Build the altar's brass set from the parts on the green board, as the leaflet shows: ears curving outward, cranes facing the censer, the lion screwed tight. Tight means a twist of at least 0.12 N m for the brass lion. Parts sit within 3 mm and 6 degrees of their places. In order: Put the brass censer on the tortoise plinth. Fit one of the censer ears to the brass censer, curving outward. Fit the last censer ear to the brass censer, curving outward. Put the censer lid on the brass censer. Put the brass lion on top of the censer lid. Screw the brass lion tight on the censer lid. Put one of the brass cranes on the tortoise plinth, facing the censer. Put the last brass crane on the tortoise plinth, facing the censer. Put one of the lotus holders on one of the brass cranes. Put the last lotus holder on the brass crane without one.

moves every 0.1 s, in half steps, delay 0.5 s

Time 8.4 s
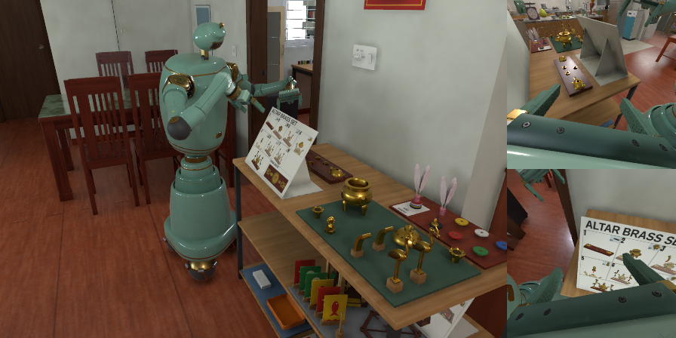C524 R497607666560570539568480430110e424603595 L545623746492538408404522517110e492620838

hold
L501494496
L502484490
L507468481
L511454472
R498498500 L512446466
L513444464e545476484
L509452469500500500500e539484483
L507464479e528488486
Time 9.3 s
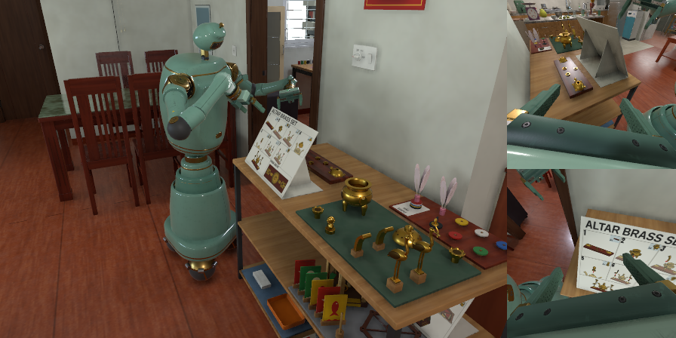C524 R497607666560570539568480430110e424603595 L545620745492538408404522517110e493619838

L505480489e514494491
L501492496e505498495
L498498500500500498500e500500500
L500498500
